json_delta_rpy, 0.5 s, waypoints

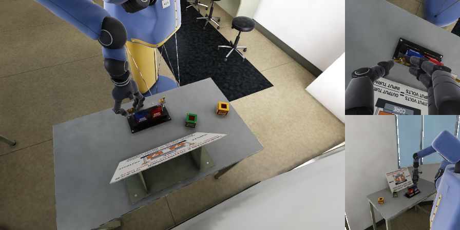R 353 -705 152, 0 0 -100, 31 95 0, 38, tips 0 -32 177, 15 28 178, -15 28 178. Base. Camera 728 -990 783, -25 48 -84, 86 50 3

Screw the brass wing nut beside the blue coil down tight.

{"arm": {"position": {"x": 0.1, "y": 0.5, "z": 0.0}, "rotation": {"roll": 0.0, "pitch": 0.1, "yaw": -2.0}, "grip": 0.15, "thumb": {"thumb_x": 0.0, "thumb_y": 8.4, "thumb_z": -0.8}, "index": {"index_x": 0.0, "index_y": -5.0, "index_z": 0.0}, "middle": {"middle_x": 0.0, "middle_y": -5.0, "middle_z": 0.0}}}
